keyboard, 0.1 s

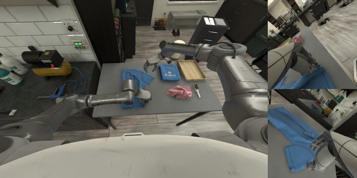R 148 602 583, -5 100 0, -100 -5 -5, 45, tips 14 20 134, 25 82 136, 7 81 135, -11 82 131. L 86 637 282, 4 100 0, -100 4 -5, 0, tips 17 -43 134, 27 -54 136, 6 -53 136, -11 -51 131. Base. Camera 684, 0 84 54, 100 0 0

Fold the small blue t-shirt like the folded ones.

R> d7 f11 s1 x1 L> d3 f3
